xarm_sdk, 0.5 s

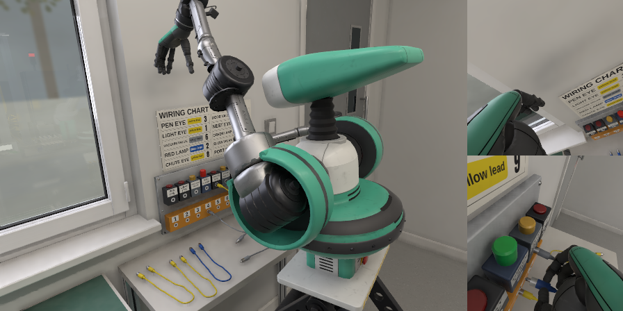R 513 -398 196, 38 7 -92, -16 -98 -14, 2, tips 18 34 107, 18 57 109, 7 45 62, -10 43 56, -22 42 51. L 515 -20 690, 3 0 -100, -100 0 -3, 96, tips 15 12 123, 21 -106 124, 4 -106 125, -13 -107 122, -28 -104 102. Base. Camera -227 649 666, 60 -75 -27, -79 -61 -5
right.set_servo_cartesian([512.7, -398.3, 195.8, -171.3, -21.3, -12.7])
right.set_gripper_position(20)
right.move_thumb(17.9, 33.8, 106.7)
right.move_index(18.4, 56.6, 108.6)
right.move_middle(6.8, 45.5, 62.4)
right.move_ring(-10.1, 43.5, 55.6)
right.move_little(-21.8, 41.9, 50.6)
left.set_servo_cartesian([514.8, -19.8, 690.1, -178.1, -0.1, -90.2])
left.set_gripper_position(850)
left.move_thumb(15.0, 12.0, 123.1)
left.move_index(21.1, -105.6, 124.2)
left.move_middle(3.9, -106.2, 125.3)
left.move_ring(-12.6, -106.9, 121.5)
left.move_little(-28.2, -104.4, 102.2)
base.move(0.0, 0.0, 0.0)

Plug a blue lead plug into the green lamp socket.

right.set_servo_cartesian([519.1, -399.3, 196.0, -171.0, -21.2, -13.4])
right.set_gripper_position(0)
right.move_thumb(18.8, 40.9, 103.5)
right.move_index(19.6, 48.7, 104.6)
right.move_middle(6.8, 45.5, 62.3)
right.move_ring(-10.3, 43.8, 55.4)
right.move_little(-21.2, 41.2, 51.1)
left.set_servo_cartesian([514.6, -19.7, 690.2, -178.1, -0.1, -90.2])
